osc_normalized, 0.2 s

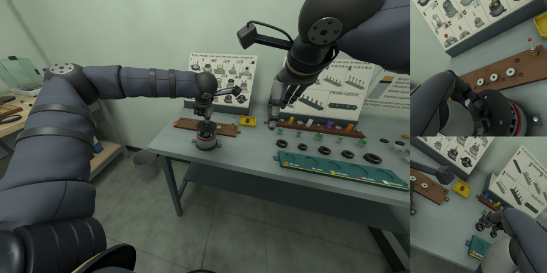R 495 7 270, 0 0 -100, 100 5 0, 96, tips 15 -12 123, 21 106 124, 4 106 125, -13 107 122, -28 104 102. L 591 242 124, 1 0 -100, -87 -50 -1, 10, tips 15 -29 124, 15 -62 125, 6 -45 63, -11 -43 56, -22 -41 51. Camera 128 36 449, 71 33 -62, 42 -91 0

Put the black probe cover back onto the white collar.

[0.000, 0.000, 0.000, 0.000, 0.000, 0.000, -1.00, 0.000, 0.000, 0.000, 0.000, 0.000, 0.000, 0.000, 0.000, 0.000, 0.000, 0.000, 0.000, 0.000, 0.000, 0.000, 0.000, 0.004, -0.040, -0.004, 0.006, 0.003, 1.00, 0.000, 0.000, 0.000, 0.000, 0.000, 0.000, 0.000, 0.000, 0.000, 0.000, 0.000, 0.000, 0.000, 0.000, 0.000]
